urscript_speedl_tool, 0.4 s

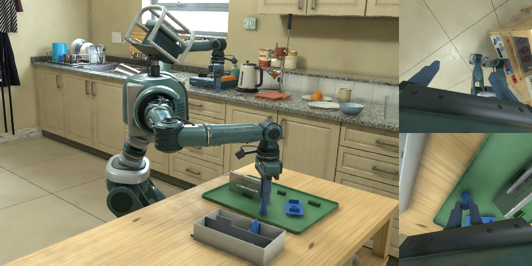R 218 529 1226, 0 100 0, -11 0 99, 17. L 94 329 2051, 0 100 0, 6 0 -100, 110. Base. Camera 599, 1 26 97, 100 -3 0

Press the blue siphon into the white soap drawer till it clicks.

speedl(in_tool([0.003, 0.001, -0.163, 0.00, 0.00, 0.00]), a=5) # right
rq_move(255) # right
speedl(in_tool([0.000, 0.000, 0.000, 0.00, 0.00, 0.00]), a=5) # left
rq_move(0) # left
set_base([0.000, 0.000, 0.000])
